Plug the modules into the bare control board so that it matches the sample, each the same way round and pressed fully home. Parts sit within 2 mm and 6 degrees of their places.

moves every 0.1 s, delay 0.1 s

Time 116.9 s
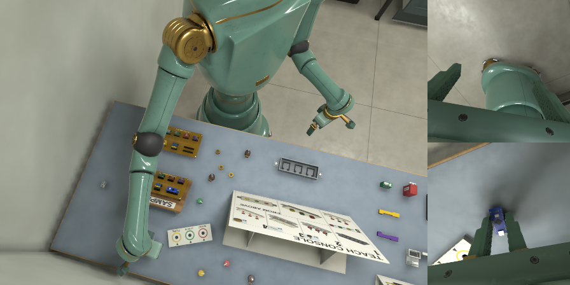C569 R442765256501600498407502536021e447704329 L610779375498600499417498444110e579735442

R500500500
R500500500500500500497
hold
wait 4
R500497500 L500498500
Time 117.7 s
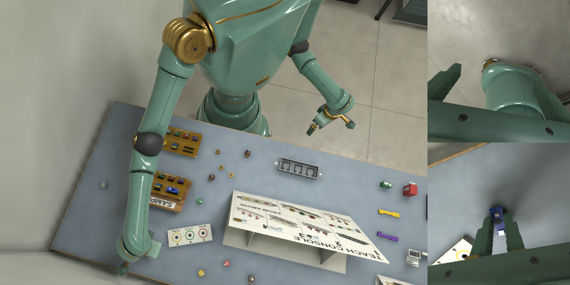C569 R442765256501600498407502536018e447704329 L610779375498600499417498444110e579735442

R500491500e500493501 L500493500e500493501
R500484500e500484501 L500485500e500485501
R500478501e500478501 L500478500e499479501
R500474501e500478501 L500473501e497478499
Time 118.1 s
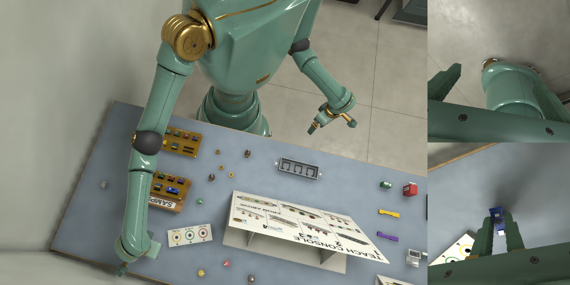C569 R442760256501600498407502536018e447701329 L610775375499600499417498444110e579732442

R500475501e501478501 L500475500e498479500
R500479500500500500500e502479501 L500479500e500479501
R500480500e502479500 L500481500e500479501
R500479500e502478500 L500480500e499479501
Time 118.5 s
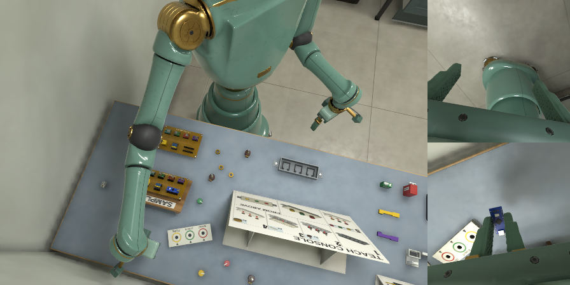C569 R442750256501600498407502536018e447692330 L610765375498600499417498444110e578723442

R500480501e502478500 L500480500e500479501
R500480501e502478500 L500479501e500479501
R500479500e502478500 L500480501e500479501
R500480500e502478500 L500481500e500479501
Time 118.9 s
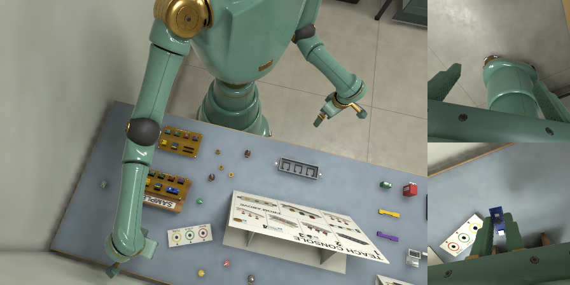C569 R442741256501600498407502536018e448682330 L610756375498600499417498444110e578714442

R500481500e503478500 L500481500e501479501
R500483500e503478499 L500483501e502479502
R500489501e504481499 L500489501e503482503
hold
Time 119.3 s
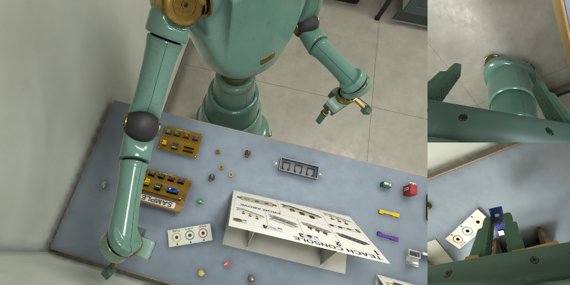C569 R442734256501600498407502536018e449673329 L610749375498600499417498444110e579705442

hold
hold
hold
hold
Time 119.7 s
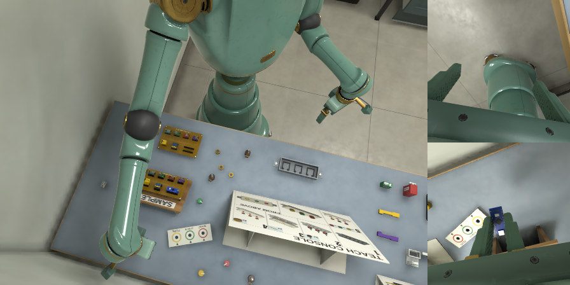C569 R442734256501600498407502536018e450670329 L610748375498600499417498444110e579703442

R502498504500502500491
R504499509500505500491
R506501518500509500491
R509501525500513500500
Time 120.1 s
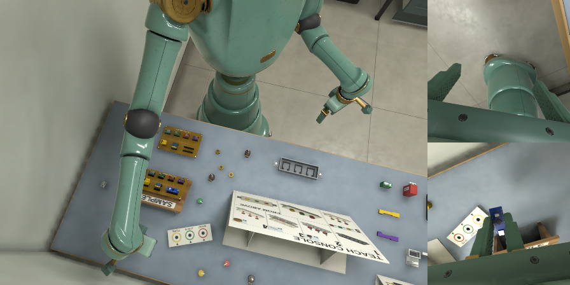C569 R443733258501600497409502541018e449673331 L610748375498600499417498444110e579703442

R511501531501516500500
R513501534501517500500
R513502534501517500500
R512502533501518499500
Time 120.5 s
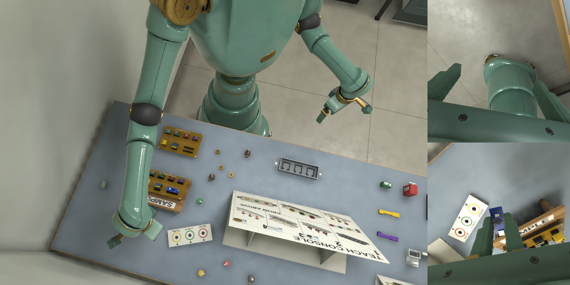C569 R447734272500600497421502561017e448684344 L610748375498600499417498444110e579703442

R511501533501518499500
R512501533501518500500
R512502532501518500500
R512502532501518500500
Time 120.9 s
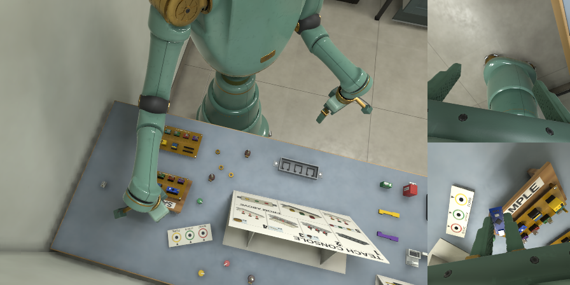C569 R452734286500600497440502580017e451693356 L610748375498600499417498444110e579703442

R512501533501517500500e521515527
R512501533501517500500
R512501533501518500500
R513501534501518500500
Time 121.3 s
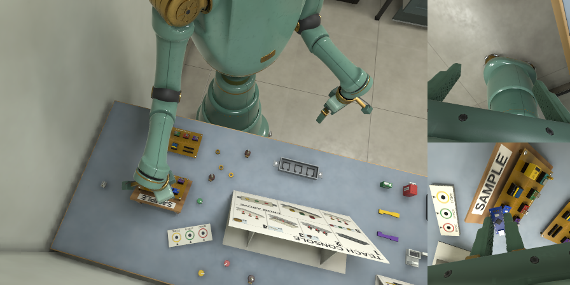C569 R456735300499600497462502593017e459700368 L610748375498600499417498444110e579702442

R513502533501517500500
R513504533501517500500
R513507533501516500500
R512511533501515500500
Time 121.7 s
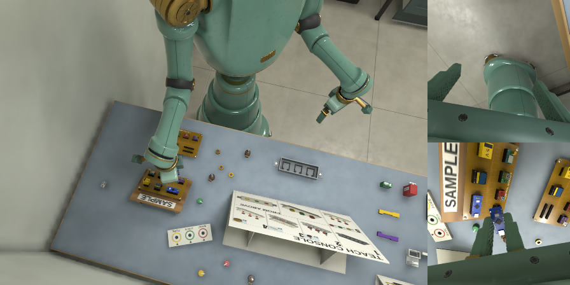C569 R461736314499600498487502599017e469703381 L610748375498600499417498444110e579703442

R511514531500514500500e502500536
R511515530500514500500e491498537
R511514530500513499500e482496536
R510514530500513499500e483494535
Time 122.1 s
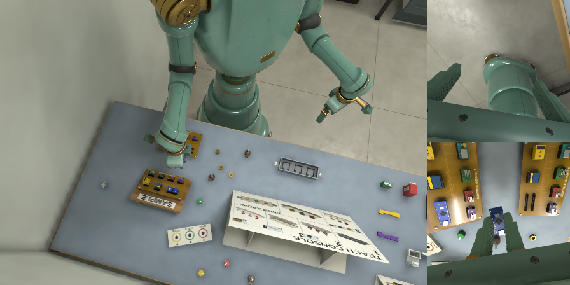C569 R466742328498600498508502600017e470704396 L610748375498600499417498444110e579703442

R511516530500512499500e486492533
R511519527500510499500e485490529
R508521521500507500500e486491522
R503522515500504500500e490494515
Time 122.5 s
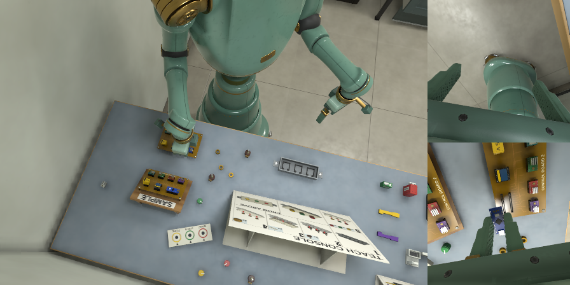C569 R471749340498600499524502597017e464700411 L610748375498600499417498444110e579703442

R501518508e493496508
R500512503
R499505501
hold
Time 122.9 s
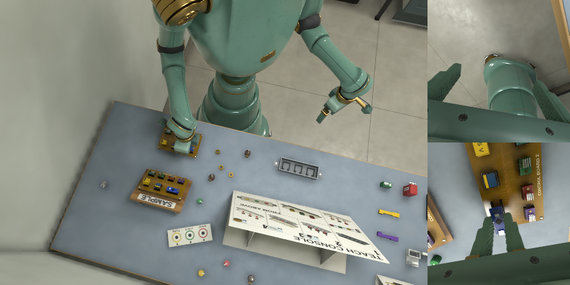C569 R471756343498600499527502596017e460698415 L610748375498600499417498444110e579703442

hold
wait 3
R500502500
R500503501
R500504501
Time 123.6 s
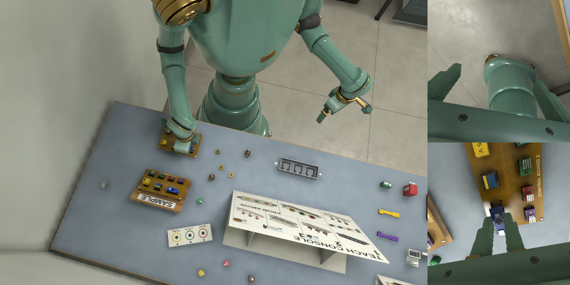C569 R471756343498600499527502596017e460698415 L610748375498600499417498444110e579703442

R500505501
R500504500
hold
hold
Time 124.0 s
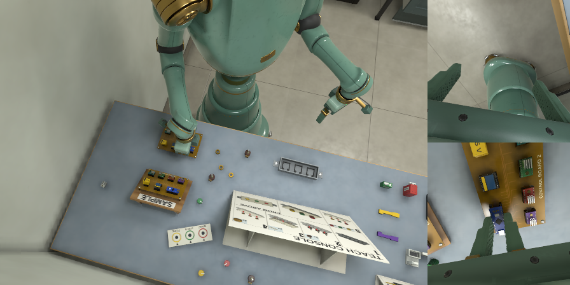C569 R471758343498600499527502596017e460698415 L610748375498600499417498444110e579703442

hold
R499500500500501500500
R499501500
R499501500
R499501500
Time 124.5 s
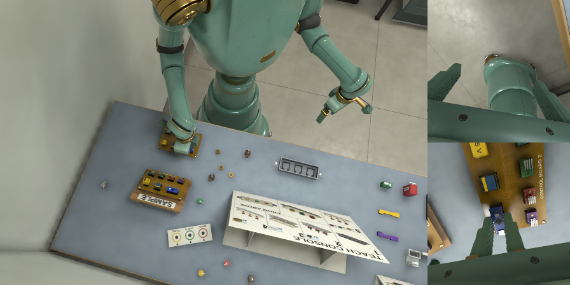C569 R471759343498600499527502596017e460698415 L610748375498600499417498444110e579703442

R500502500
hold
R500501500
R499501500
